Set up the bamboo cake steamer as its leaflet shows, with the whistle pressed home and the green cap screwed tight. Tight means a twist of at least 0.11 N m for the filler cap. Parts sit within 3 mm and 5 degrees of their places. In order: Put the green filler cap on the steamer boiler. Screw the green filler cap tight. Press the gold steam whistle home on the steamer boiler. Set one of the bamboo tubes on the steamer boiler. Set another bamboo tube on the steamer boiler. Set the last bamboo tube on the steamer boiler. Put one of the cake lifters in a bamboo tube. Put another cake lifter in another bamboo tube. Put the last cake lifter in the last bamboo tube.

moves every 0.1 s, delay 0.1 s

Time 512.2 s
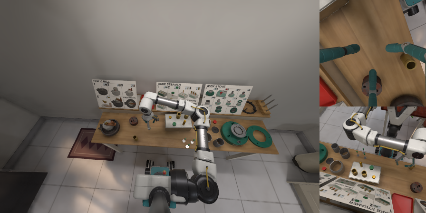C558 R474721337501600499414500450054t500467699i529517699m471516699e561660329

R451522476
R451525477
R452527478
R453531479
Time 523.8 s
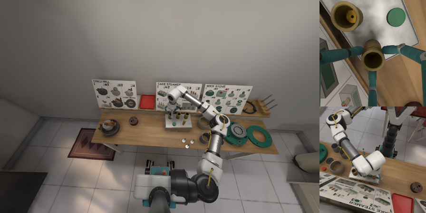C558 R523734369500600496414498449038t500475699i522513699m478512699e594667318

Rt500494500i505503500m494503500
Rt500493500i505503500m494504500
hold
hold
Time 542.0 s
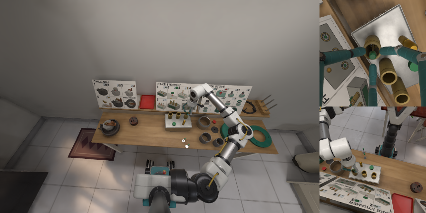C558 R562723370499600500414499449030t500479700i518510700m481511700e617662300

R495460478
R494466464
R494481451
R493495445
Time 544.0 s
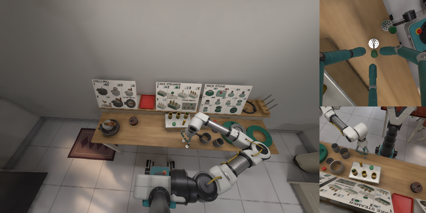C558 R557747318500600499414499449030t500479700i518510700m482511700e634669274

hold
R498500499500500499500t500503499i497498499m504498499
R496501498t500507498i491495497m509495497
R495502498500499499500t500502499i498499499m502498499
R495504498t500499501i502501501m498501501
R497505498
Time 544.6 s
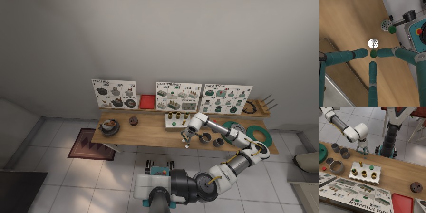C558 R556748317500600499414500449017t500484698i512507698m488507698e633670275

R497505499
R498505500
R498505500
R498506499
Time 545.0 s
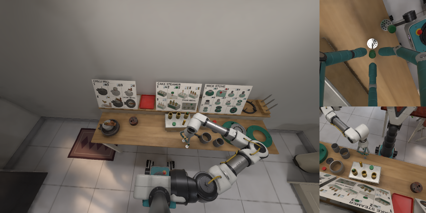C558 R556750317500600499414500448025t500481700i516509699m484509699e633671276

R499506499
R499506499
R499504499
hold
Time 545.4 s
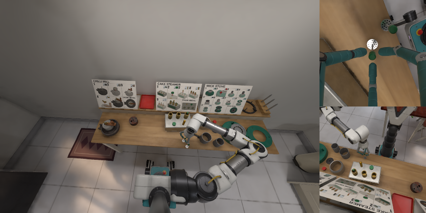C558 R556752317500600499414500448025t500481700i516509699m484509699e633672276

hold
hold
Rt500502500i498499500m502499500
R499500500t500505500i496498500m504498500
Rt500505500
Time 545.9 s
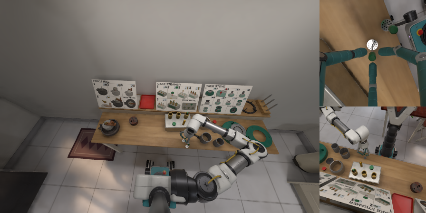C558 R556753317500600499414500448023t500482700i515509699m485509699e633672276

Rt500505500i496498500m504498500
Rt500505500i496498500m504498500
Rt500505500i496498500m504497500
Rt500501500i500500501m500499500
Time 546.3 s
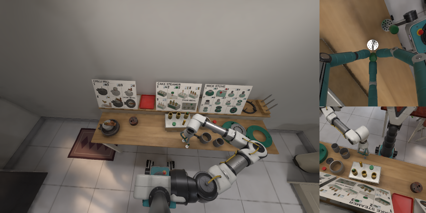C558 R556753317500600499414500448012t500489700i511507700m489507700e633672276

Rt500504498i495497498m505497498
Rt500508496i489493495m511494495
Rt500510496i487492494m513493494
Rm512493495
Rt500508497
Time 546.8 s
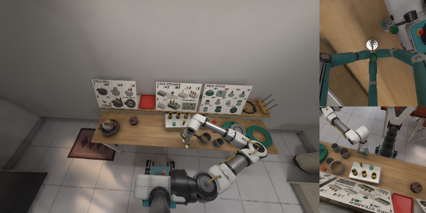C558 R556753317500600499414500448009t500490699i510506699m490506699e633672276

Ri488494495
hold
R499495499
R500489498
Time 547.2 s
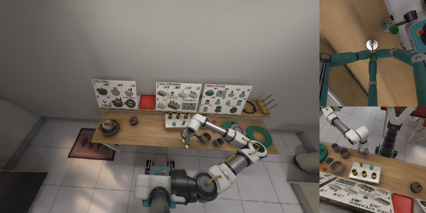C558 R556753317500600499414500448009t500490698i510506699m490506699e633672276

R500479498
R499469498
R497460499
R496454501
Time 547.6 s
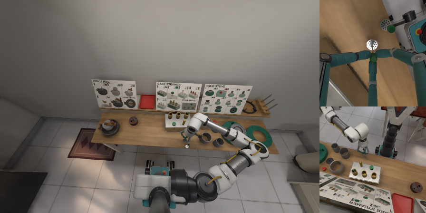C558 R556746317500600499414500448009t500490698i510506699m490506699e633670276

R496450502
R496448504499500501500e499482503
R496447507t500507498m512495495
R495447510
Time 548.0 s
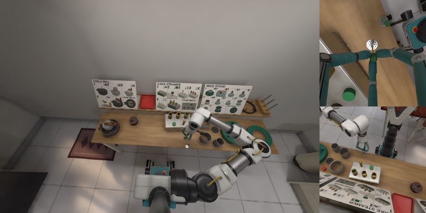C558 R555731318500600499414499449009t500490698i510506699m490506699e633666277

R493448514
R492450518
R491453523500501500500
R489456528
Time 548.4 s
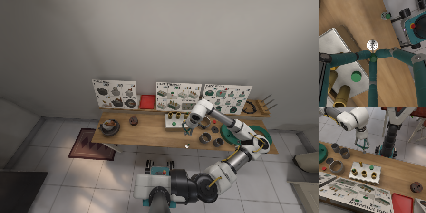C558 R553714324499600498414498449009t500490699i510506699m490506699e630660283

R488461533e483483524
R487467538500500500500e482478523
R487474542
R487481546500500501500
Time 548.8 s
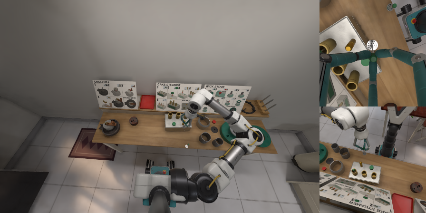C558 R549705336499600498414498449009t500490699i510506699m490506699e624658293

R488487549
R488490551
R488495550
R489501549501500500500
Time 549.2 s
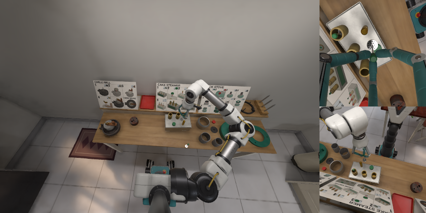C558 R546702353498600497414496449009t500490699i510506699m490506699e616655302

R491509546
R494516540
R496520529i487494495m512494496
R498521516501500500500
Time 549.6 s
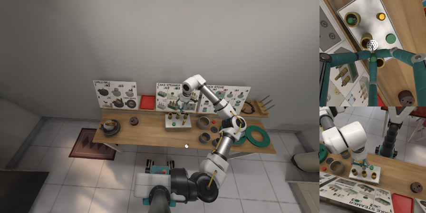C558 R543705368498600496414496449009t500490699i510506699m490506699e608655310

R499517507e503491497
R499512501
R499506499
R499504498
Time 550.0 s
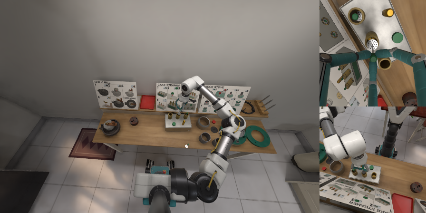C558 R543711371498600497414496449009t500490699i510506699m490506699e606654310

R499502499
hold
hold
hold
R499499499
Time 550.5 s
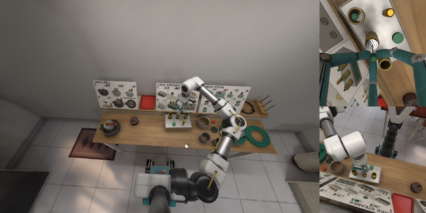C558 R543712371497600497414496449009t500490699i510506699m490506699e607654310

R499500499500500501500
R499501499
R499502498
R499503498
R499503498
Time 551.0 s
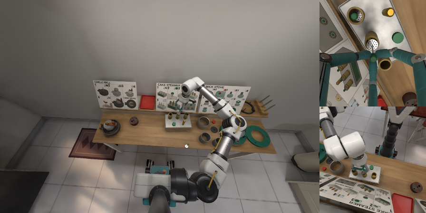C558 R543713371496600497414495449009t500490699i510506699m490506699e607654310

R499504498
R498504499
R498504499
R498504499
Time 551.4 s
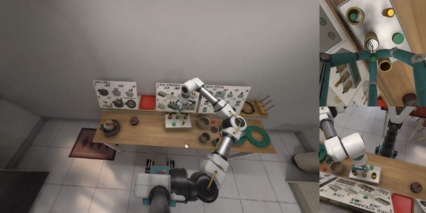C558 R543714371496600497414495449009t500490699i510506699m490506699e607655310

R498504499
R499505500
R499506500
R499507499
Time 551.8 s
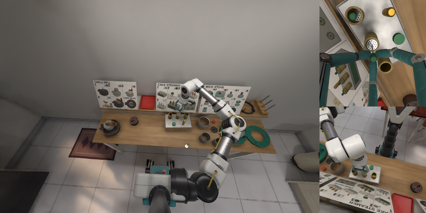C558 R543716371496600497414495449009t500490699i510506699m490506699e607656310

R499507499
R499507498
R499507499
R499507499
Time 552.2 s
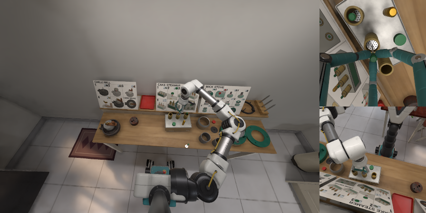C558 R543719371496600497414495449009t500490699i510506699m490506699e608657310

R499506500
R499506499
R498506499t500506498i486494494m513494495
R499506499
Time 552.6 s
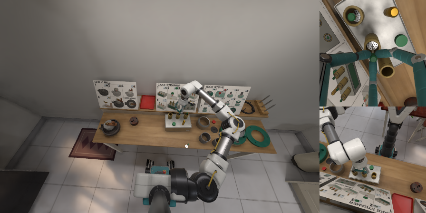C558 R543722371496600497414495449009t500490699i510506699m490506699e608658309

R499506499
R499506498
R499506498
R499506498
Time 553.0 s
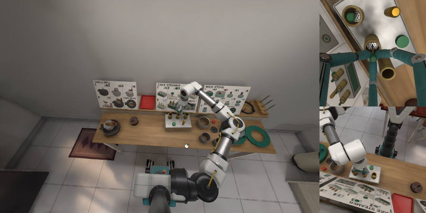C558 R543724371496600497414495449009t500490699i509506699m490506699e608659309

R499506499
R499507499
R499507500
R500507499
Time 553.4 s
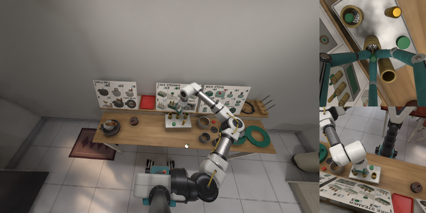C558 R543727371496600497414495449009t500490699i509506699m490506699e608660309

R500505499
R499504499
R499503499
R498503499
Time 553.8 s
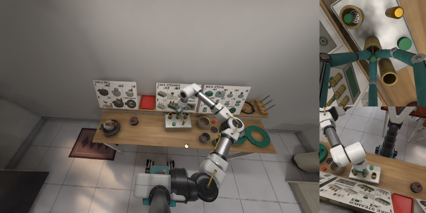C558 R543729371496600497414495449009t500490699i509506699m490506699e608661309

R498503498
R498503498
R499502498
hold
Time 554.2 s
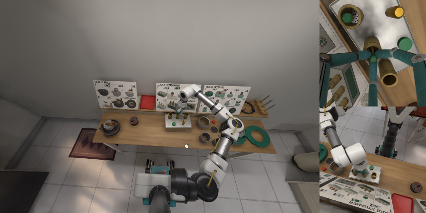C558 R543730371496600497414495449009t500490699i509506699m490506699e608662309

R499499499
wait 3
R499499499
hold
Rt500504499i493497497m507497497
Rt500501500i499500500m501500500
Rt500499500i501500500m499500500
Rt500498500i501501500m499501500
R499499499t500497500i501501500m498501500
Rt500497500i502501500m498501500
Rt500492500i506503500m494503500
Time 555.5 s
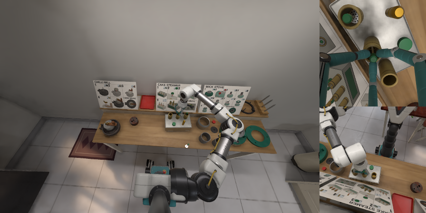C558 R543730371496600497414495449014t500488699i511507699m488507699e608662309

Ri506503500
Rt500495500m496502500
hold
hold
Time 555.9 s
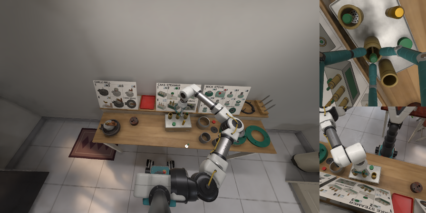C558 R543730371496600497414495449029t500479699i518511699m482510699e608662309

Ri501500500
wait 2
R499492499
R499483498
R499471497
R500463493
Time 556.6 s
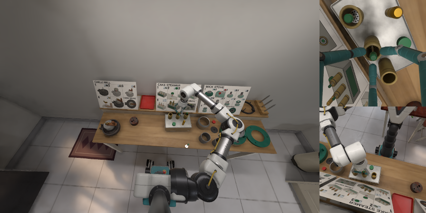C558 R543727371496600497414495449029t500479699i519511699m482511699e608661309

R504461482
R508465469
R512476456500500499500
R513487448
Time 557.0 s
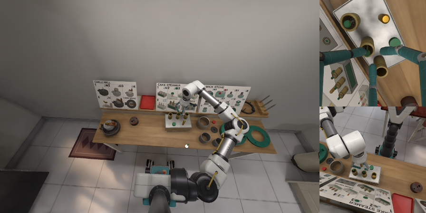C558 R546715363497600498414496449029t500479699i519511699m482511699e613656305

R514498443500500499500
R514506442
R513512444500500499500
R512515447
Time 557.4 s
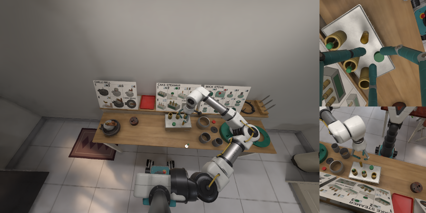C558 R550715347497600499414497449029t500479699i519511699m482511699e621657297

R511517450
R511518451499500499500
R512521452
R513524453500500499500
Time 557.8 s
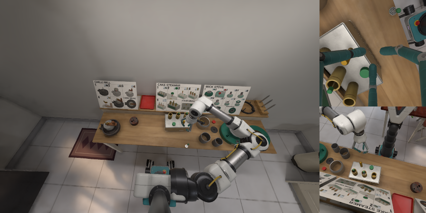C558 R555721331498600499414498449029t500479699i519511699m482511699e629660285

R514529454
R514533456500500499500
R513538459
R511542464500500499500
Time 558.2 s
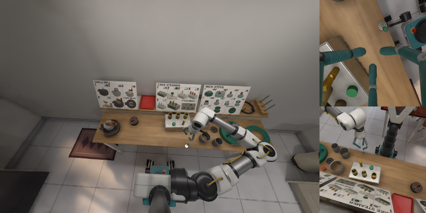C558 R560731316499600499414499449029t500479699i519511699m482511699e635663273

R508543471
R505542479
R501536487e503504488
R499528493
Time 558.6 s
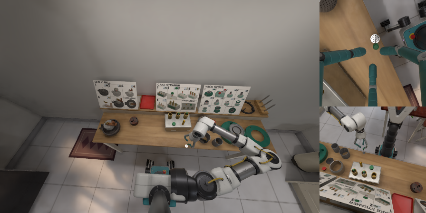C558 R563746307500600499414500449029t500479699i519511699m482511699e639666264

R498517496
hold
R498502498
hold
